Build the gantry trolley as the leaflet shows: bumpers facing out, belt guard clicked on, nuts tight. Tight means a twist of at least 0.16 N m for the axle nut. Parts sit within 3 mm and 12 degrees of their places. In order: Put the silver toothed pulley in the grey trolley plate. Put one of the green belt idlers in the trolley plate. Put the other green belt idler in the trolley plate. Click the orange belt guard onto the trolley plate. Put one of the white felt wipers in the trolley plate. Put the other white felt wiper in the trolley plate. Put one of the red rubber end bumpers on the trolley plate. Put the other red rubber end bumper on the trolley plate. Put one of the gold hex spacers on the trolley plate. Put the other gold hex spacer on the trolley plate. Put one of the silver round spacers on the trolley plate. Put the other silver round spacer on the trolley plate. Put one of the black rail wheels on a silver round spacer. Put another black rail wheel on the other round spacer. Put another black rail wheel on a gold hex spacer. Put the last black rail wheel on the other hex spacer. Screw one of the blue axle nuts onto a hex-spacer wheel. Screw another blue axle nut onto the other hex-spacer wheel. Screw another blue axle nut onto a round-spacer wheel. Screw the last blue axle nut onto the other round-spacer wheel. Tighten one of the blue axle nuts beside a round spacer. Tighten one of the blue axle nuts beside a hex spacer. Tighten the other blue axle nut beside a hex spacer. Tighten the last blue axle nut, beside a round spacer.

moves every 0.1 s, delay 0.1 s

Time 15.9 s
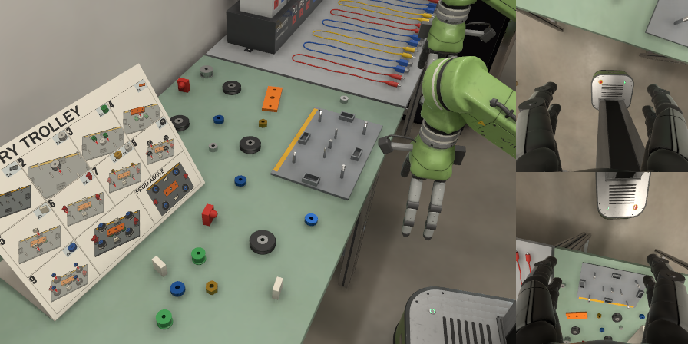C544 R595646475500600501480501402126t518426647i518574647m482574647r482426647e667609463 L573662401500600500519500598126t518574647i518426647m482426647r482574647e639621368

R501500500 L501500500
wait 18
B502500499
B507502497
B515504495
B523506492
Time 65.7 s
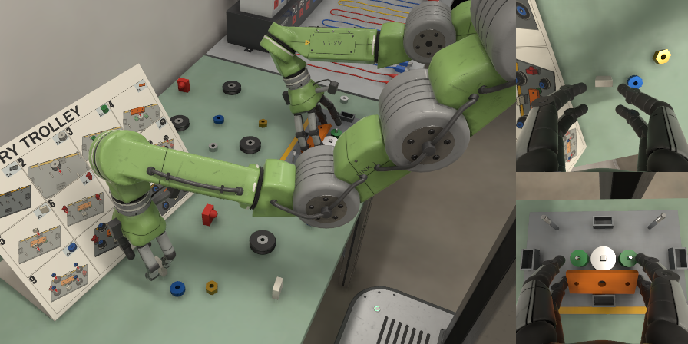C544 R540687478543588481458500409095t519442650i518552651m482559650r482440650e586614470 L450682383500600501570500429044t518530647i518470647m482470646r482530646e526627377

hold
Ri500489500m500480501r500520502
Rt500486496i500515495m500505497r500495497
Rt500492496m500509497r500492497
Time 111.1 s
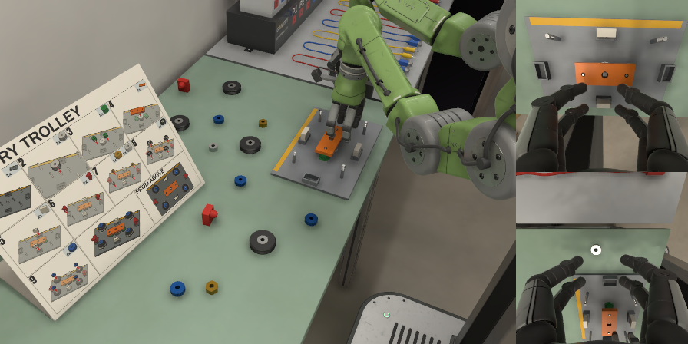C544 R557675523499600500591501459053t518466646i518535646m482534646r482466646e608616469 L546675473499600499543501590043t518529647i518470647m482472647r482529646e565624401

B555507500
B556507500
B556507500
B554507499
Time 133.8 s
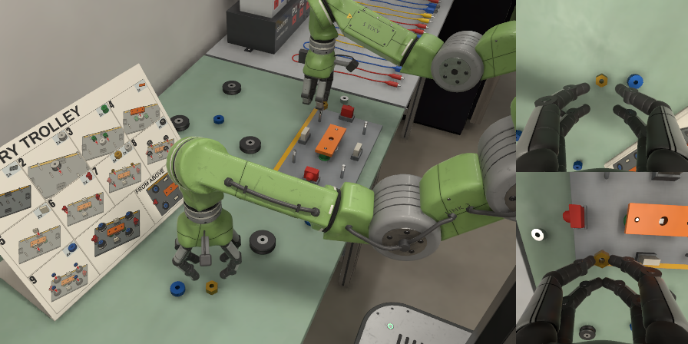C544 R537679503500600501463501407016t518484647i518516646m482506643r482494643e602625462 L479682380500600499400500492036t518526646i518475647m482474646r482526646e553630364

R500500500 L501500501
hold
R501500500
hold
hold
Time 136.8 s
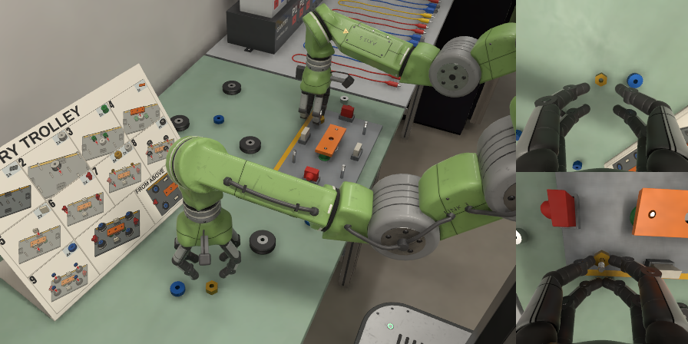C544 R536690503500600501463501407016t518484647i518516646m482506643r482494643e602628462 L478682380500600499400500492036t518526646i518475647m482474646r482526646e553630364

hold
hold
R501500499500499500500t500507498i500491497m500497499r500503499 L502502500
Rt500501500i500499500m500499500r500501500 L503505500
Rt500499500i500501500m500501500r500499500 L503508500500501500500
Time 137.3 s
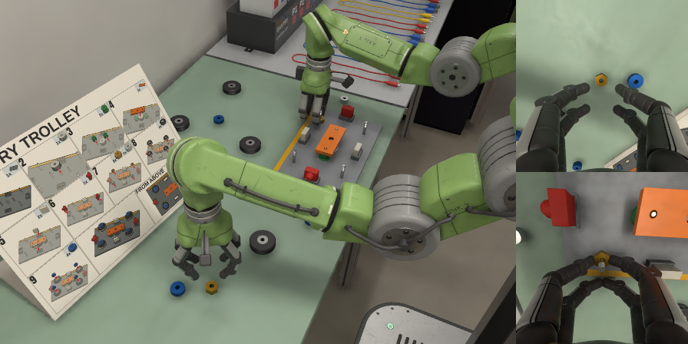C544 R536690503501600501464501407017t518484647i518517646m482507643r482494643e602628462 L479684380500600499400500492036t518526646i518475647m482474646r482526646e553631364

R501500500t500498500i500501500m500502500r500498500 L502511500
Rt500498500i500502500m500502500r500498500 L501515500
Rt500497500i500503500m500503500r500497500 L501518501t500498500i500503500m500502500r500498500
Rt500491500i500509500m500512502r500488502 L502514500t500492500i500508500m500508500r500492500
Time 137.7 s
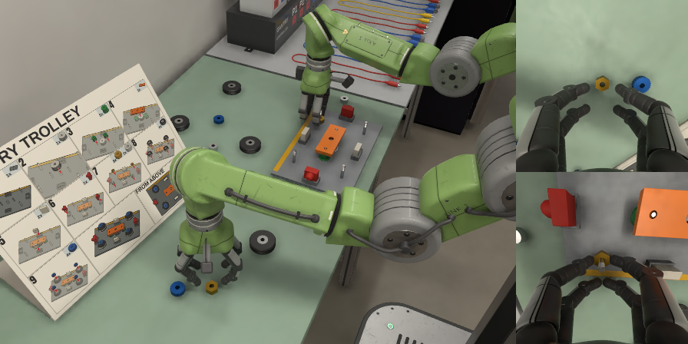C544 R536690503501600501464501407021t518482647i518519646m482509643r482491644e602628462 L479690380501600499400501493035t518526646i518475647m482474646r482526646e554632364

R501498500t500490499i500510500m500513502r500486502 L502508500t500489500i500512500m500511500r500489500
R501488500t500491499i500510500m500512502r500487502 Lt500489500i500510500m500511500r500489500
R501476501t500498500i500504500m500508502 Lt500497499i500505499m500505499r500496499
R506465508500499501500t500502500i500498500r500496501 L501501499t500494498i500510496m500508497r500492497
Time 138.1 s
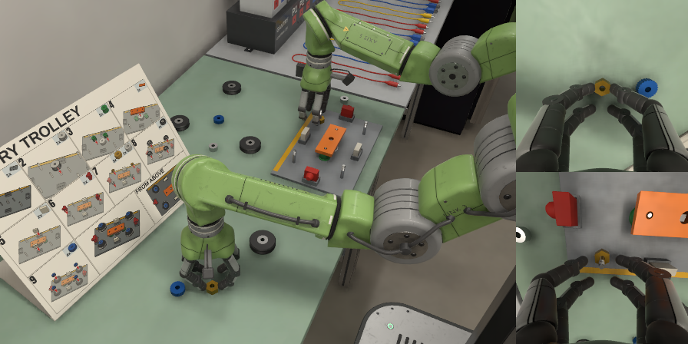C544 R536685503500600501464501407041t518472646i518529646m482522646r482477646e602627462 L479692381500600499400500493018t518517647i518483647m482485646r482515646e554632364

R514460517i500496500r500498501 L501501499t500490495i500516493m500512494r500488494
R526473532500497500500t500502500
R536491544500495499500m500501500 Lt500488495i500517493m500509496r500491496
R537505545500494499500 Lt500488496i500517494
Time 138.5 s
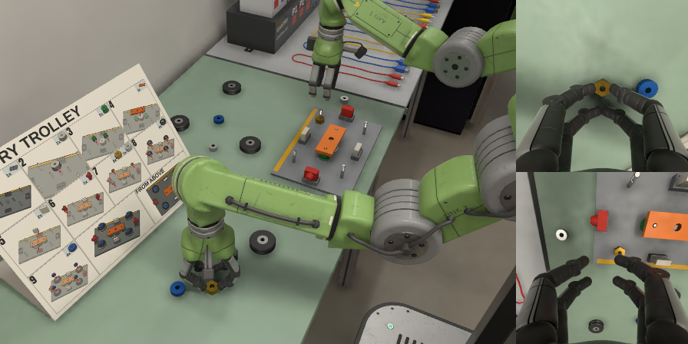C544 R546674516499600501468501405035t518475646i518526646m482524647r482475647e605624465 L479692380500600499400500493017t518517646i518484646m482494642r482506642e554632364

R532513538500495499500 L501498500m500505499r500495499
R521513524500497500500 L502489502
R511509510 L503478505
R505504502 L509470518500497500500
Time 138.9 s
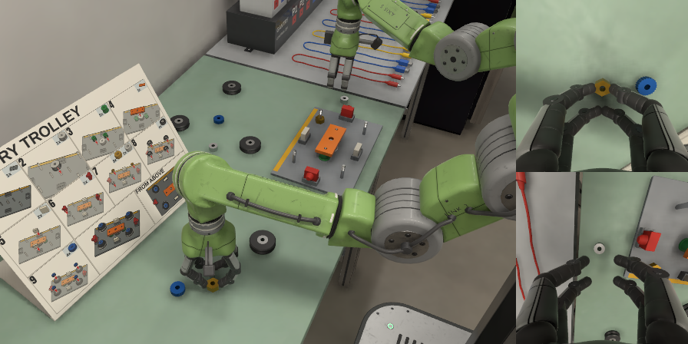C544 R556680527499600500473500404034t518475646i518525646m482525647r482475647e607624469 L480688382500600499400500493017t518516646i518484646m482494643r482506643e555632364

L516469533500494500500
L522476545500488500500
L526487552500482499500
R500500500 L528494555501479499500
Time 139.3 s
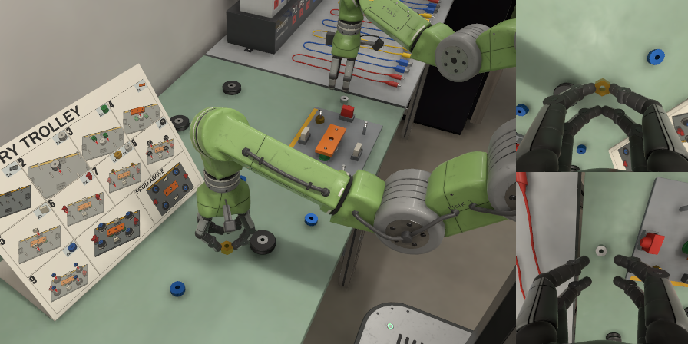C544 R556680527499600501473500404034t518475646i518525646m482525647r482475647e607624469 L487678396500600499402500480016t518516646i518484646m482494643r482506643e557631367

L527497556501477500500
L526499556501476500500
L526500557501476499500
L525501556501476499500
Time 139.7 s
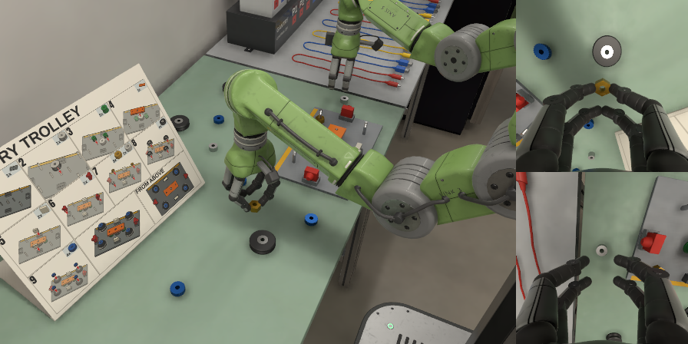C544 R556680528499600501473500404034t518475646i518525646m482525647r482475647e607624469 L498678421500600499415499448016t518516646i518484646m482494643r482506643e559631375

L525501555501476500500
L525500555501476500500
L524498554501477500500
L523499550501477500500
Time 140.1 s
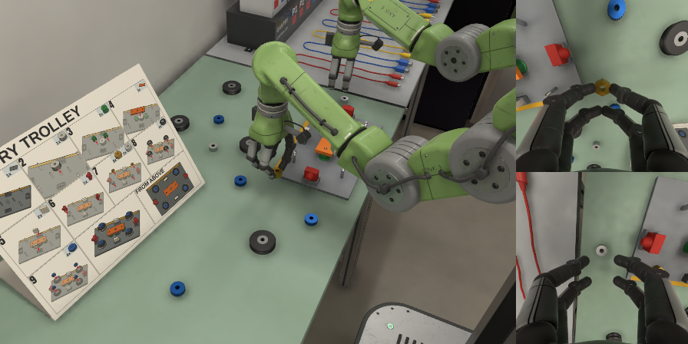C544 R556680528499600501473500404034t518475646i518525646m482525647r482475647e607624469 L510678448500600499442499419016t518516646i518484646m482494643r482506643e558629389

L522501544501479500500
L518501532501485500500
R501500498 L512501521502490500500
R501502498 L506501509
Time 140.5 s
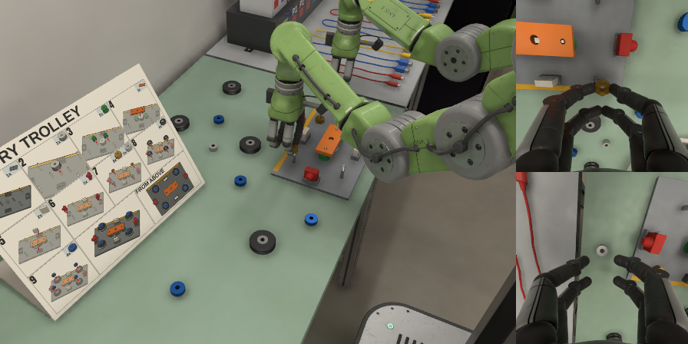C544 R556680528499600500473500404034t518475646i518525646m482525647r482475647e607625469 L518679463500600499463499407016t518516646i518484646m482494643r482506643e558626398

R501504498
R501504498 L501499499
R501503499
hold
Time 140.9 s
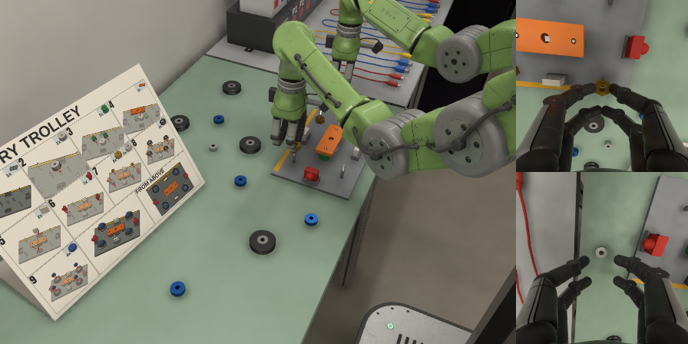C544 R556682527499600500473500404034t518475646i518525646m482525647r482475647e608625469 L518679464500600500464500407016t518516646i518484646m482494643r482506643e559626398

hold
hold
R500499498 L500499498
hold
hold
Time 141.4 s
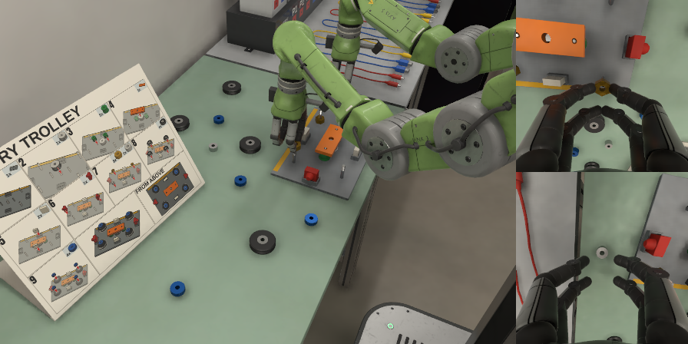C544 R556682527499600500473500404034t518475646i518525646m482525647r482475647e608625469 L518679464500600500463500407016t518516646i518484646m482494643r482506643e559626398

L500499498
R500498498 L500499497
hold
R501499498
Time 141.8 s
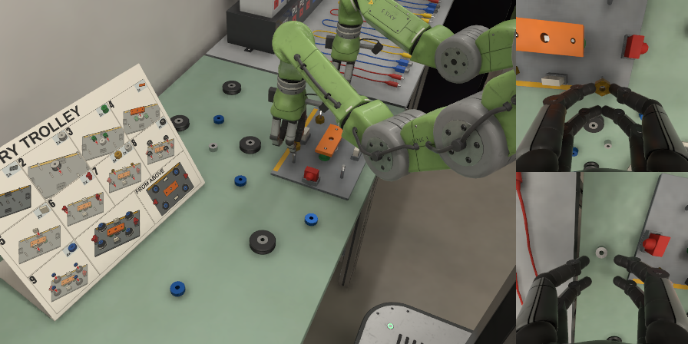C544 R556682527499600500473500404034t518475646i518525646m482525647r482475647e608625469 L518679463500600500464500407016t518516646i518484646m482494643r482506643e559626398

hold
hold
L500499499500498500500
L500499499500495500500
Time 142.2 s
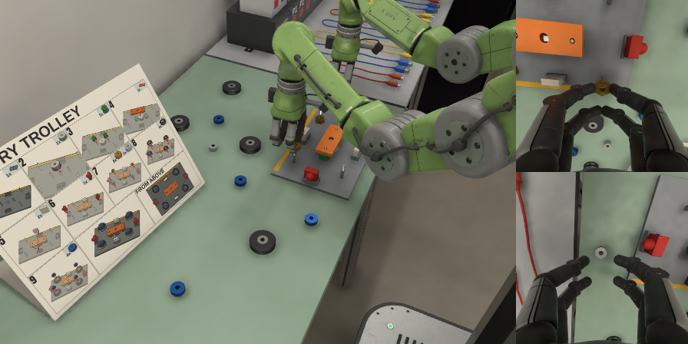C544 R556682527499600500473500404034t518475646i518525646m482525647r482475647e608625468 L518679463500600500464500407016t518516646i518484646m482494643r482506643e559626398

L500501499500495500500
L500503499
L501504499
L501504499
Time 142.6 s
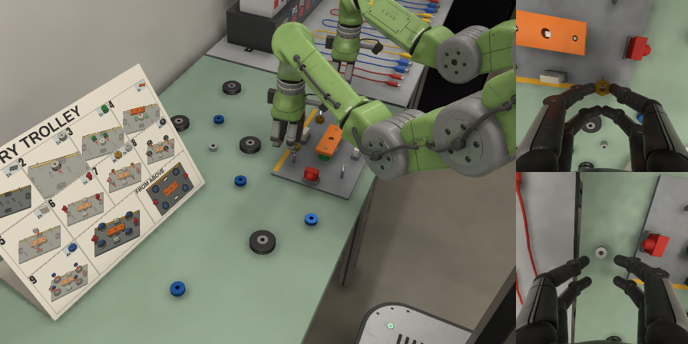C544 R556682527499600500473500404034t518475646i518525646m482525647r482475647e608625468 L518680464500600500469500405016t518516646i518484646m482494643r482506643e558626398

L501504499
L501504498
L501504498
L500505499
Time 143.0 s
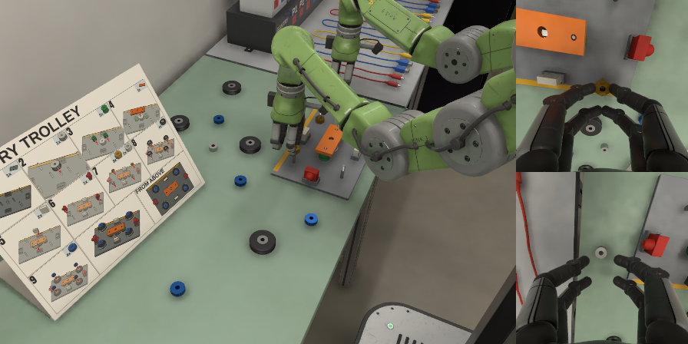C544 R556682527499600500473500404034t518475646i518525646m482525647r482475647e608625468 L518682464500600500469500405016t518516646i518484646m482494643r482506643e559626398

L500504499
L500504499
L501504498
L501504498
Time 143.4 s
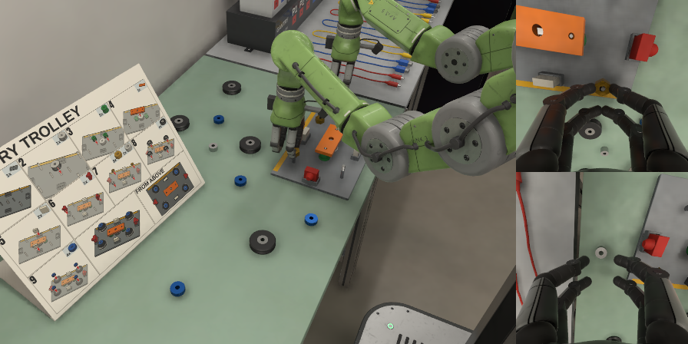C544 R556682527499600500473500404034t518475646i518525646m482525647r482475647e608625468 L518685464500600500469500405016t518516646i518484646m482494643r482506643e559626398

L500504499
L500504499
L501504499
L501504499
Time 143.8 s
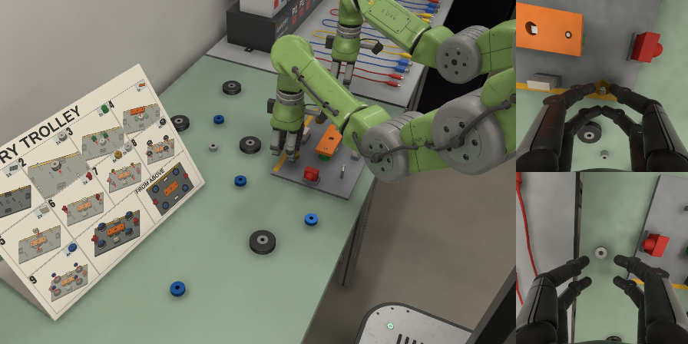C544 R556682527499600500473500404034t518475646i518525646m482525647r482475647e608625468 L518687464500600500469500405016t518516646i518484646m482494643r482506643e559627398

L501504499
L500505498
L500505498
L501504499
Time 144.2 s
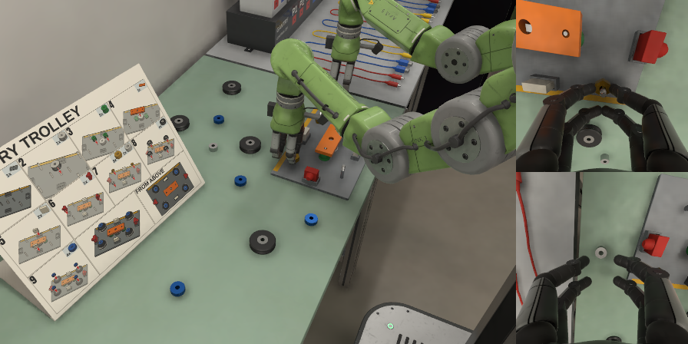C544 R556682527499600500473500404034t518475646i518525646m482525647r482475647e608625468 L518689464500600500469500405016t518516646i518484646m482494643r482506643e559627398

L501503499
hold
hold
R500505500 L500500498500499500500t500491496i500513495m500504498r500496498
